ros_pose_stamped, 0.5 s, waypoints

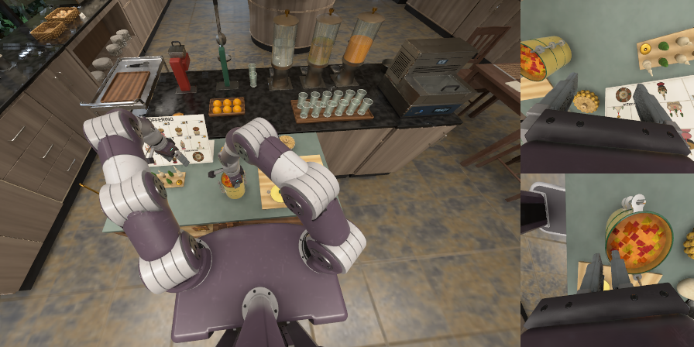R 411 76 182, 0 0 -100, 93 37 0, 18. L 523 341 255, 0 -18 -98, 46 87 -16, 94. Base. Camera 11 -4 940, 51 -5 -86, -10 -100 0
right_pose: {position: {x: 0.4111, y: 0.0760, z: 0.1825}, orientation: {x: 0.562, y: 0.827, z: 0.001, w: 0.002}}
right_gripper: {position: 0.0178}
left_pose: {position: {x: 0.5233, y: 0.3415, z: 0.2546}, orientation: {x: 0.237, y: 0.967, z: -0.088, w: 0.023}}
left_gripper: {position: 0.0940}
base: {forward: 0.0000, left: 0.0000, turn_left: 0.000}

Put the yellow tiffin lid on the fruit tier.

right_pose: {position: {x: 0.3976, y: -0.0048, z: 0.1900}, orientation: {x: 0.431, y: 0.902, z: -0.002, w: 0.003}}
left_pose: {position: {x: 0.5233, y: 0.3413, z: 0.2547}, orientation: {x: 0.237, y: 0.967, z: -0.088, w: 0.023}}
